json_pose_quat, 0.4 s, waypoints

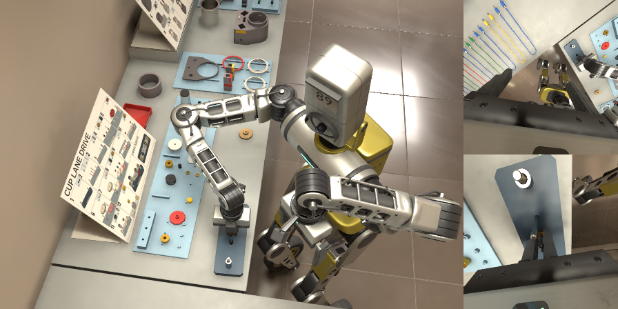R 333 -58 35, 0 0 -100, -80 60 0, 12. L 331 231 474, 0 0 -100, 0 -100 0, 110. Base. Camera 714 584 1482, -30 -50 -81, -85 52 -1
{"right": {"position": [0.333, -0.058, 0.035], "rotation": [0.000, 0.445, -0.895, -0.001], "gripper": 0.012}, "left": {"position": [0.331, 0.231, 0.474], "rotation": [0.000, -1.000, 0.000, 0.000], "gripper": 0.110}, "base": [0.000, 0.000, 0.000]}

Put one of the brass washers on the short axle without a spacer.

{"right": {"position": [0.333, -0.058, 0.034], "rotation": [0.000, 0.445, -0.896, 0.003], "gripper": 0.023}}
